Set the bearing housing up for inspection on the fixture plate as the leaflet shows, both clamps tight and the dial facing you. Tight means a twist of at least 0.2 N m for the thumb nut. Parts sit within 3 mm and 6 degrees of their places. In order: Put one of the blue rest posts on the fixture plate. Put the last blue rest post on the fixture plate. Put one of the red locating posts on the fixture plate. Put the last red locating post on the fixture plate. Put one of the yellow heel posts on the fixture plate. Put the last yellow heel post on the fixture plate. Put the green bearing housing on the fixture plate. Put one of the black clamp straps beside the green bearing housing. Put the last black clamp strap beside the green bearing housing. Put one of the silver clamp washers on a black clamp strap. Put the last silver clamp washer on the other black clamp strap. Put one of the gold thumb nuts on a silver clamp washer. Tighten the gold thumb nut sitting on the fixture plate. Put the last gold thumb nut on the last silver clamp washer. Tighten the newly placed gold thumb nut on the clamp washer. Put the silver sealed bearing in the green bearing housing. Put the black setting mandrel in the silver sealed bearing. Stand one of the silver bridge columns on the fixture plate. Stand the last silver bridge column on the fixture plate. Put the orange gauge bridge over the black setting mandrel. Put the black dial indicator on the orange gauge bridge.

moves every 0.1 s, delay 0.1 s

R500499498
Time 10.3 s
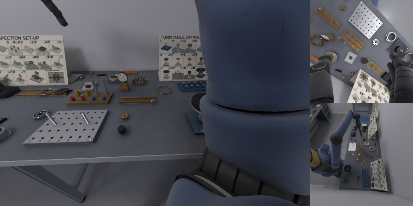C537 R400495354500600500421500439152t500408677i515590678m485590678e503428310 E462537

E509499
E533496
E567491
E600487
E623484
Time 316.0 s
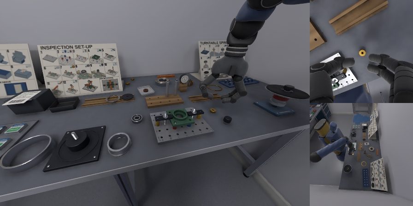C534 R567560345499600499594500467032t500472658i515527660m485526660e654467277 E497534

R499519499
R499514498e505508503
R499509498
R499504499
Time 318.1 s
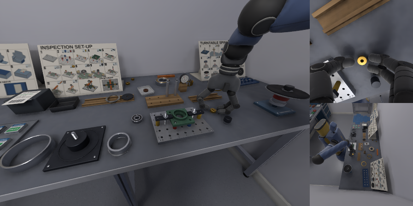C534 R568576345500600500595500469032t500472658i515527660m485526660e656472282 E497534

R499504499
R499504498
hold
hold
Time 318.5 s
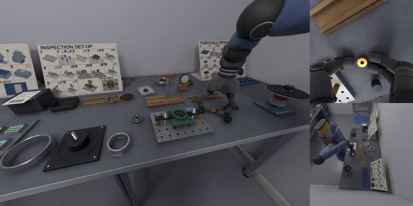C534 R568578345500600500595500469032t500472658i515527660m485526660e657473283 E497534

hold
hold
Rm500501500
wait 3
Rt500505500i500495500m500495500
hold
Ri500495500
R499499500t500503500i500495500m500495500
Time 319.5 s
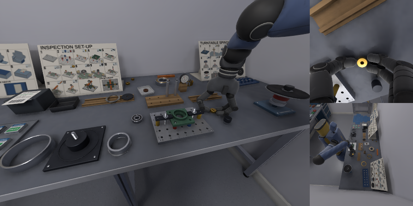C534 R568578345500600500595500469025t500476658i515523660m485523660e657473283 E497534

Ri500495500m500495500
Rt500502500i500495500m500495500
Rt500503500i500495500m500495500
Rt500499500i500499500m500500501
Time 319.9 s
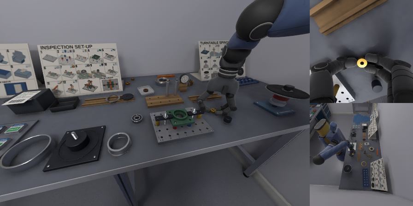C534 R568578345500600500595500469018t500478658i515519660m485519660e657473283 E497534

Rt500501499i500499499m500500499
Rt500503498i500498498m500498498
hold
Rt500504498i500497499m500497499
hold
Rt500504499
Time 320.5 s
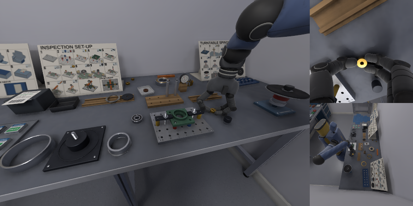C534 R568578345500600500595500469016t500479658i515518659m485517659e657473283 E497534

Ri500496499m500497499
hold
R499498499
R499493499
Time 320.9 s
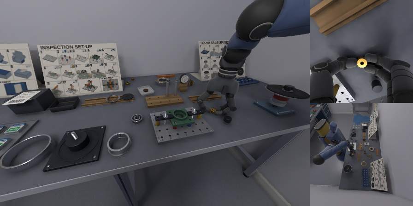C534 R568578345500600500595500469016t500479658i515517660m485517660e657473283 E497534

R499487499
R499480498
R499474498
R499470499e497491489
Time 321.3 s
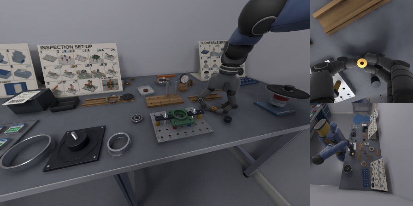C534 R568574345500600500595500469016t500479658i515517660m485517660e657472282 E497534

R498469499499499500500
R497469498499495500500
R494471496500491500500e493487490
R487475493500489500500
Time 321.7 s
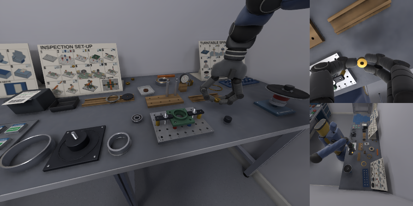C534 R568563345500600500595500470016t500479658i515517660m485517660e655467277 E497534

R480480489500488499500
R475489486500486499500
R473494485500485500500
R473496484499485501500e491493502
